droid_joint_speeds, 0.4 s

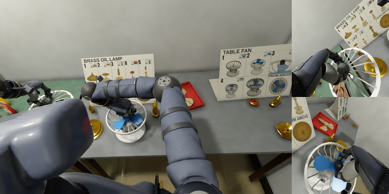R joints 92 -7 -102 78 -95 114 -15, 475 35 161, 0 0 -100, 14 -99 0, 37, tips 15 21 125, 24 72 125, 6 73 125, -10 41 65, -22 40 59. L joints 6 110 -4 126 83 -50 44, 450 370 287, 0 -1 -100, -100 0 0, 32, tips 16 -21 124, 25 -68 126, 7 -68 125, -10 -43 56, -22 -42 51. Torso joints 675. Camera 28 -159 820, 64 12 -76, 8 -99 -8

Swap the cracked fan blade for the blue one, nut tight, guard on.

[0.12, 0.42, -0.06, 0.97, -0.87, -0.56, -1.37, 0.62, 0.000, 0.000, 0.000, 0.000, 0.000, 0.000, 0.000, 0.000, 0.000, 0.000, -0.003, 0.001, 0.002, -0.001, 0.003, 0.03, 0.01, 0.00, 0.00, 0.03, -0.01, -0.02, 0.82, 0.000, 0.000, 0.000, 0.000, 0.000, 0.000, 0.000, 0.000, 0.000, 0.000, 0.000, 0.000, 0.000, 0.000, 0.000, -0.008]
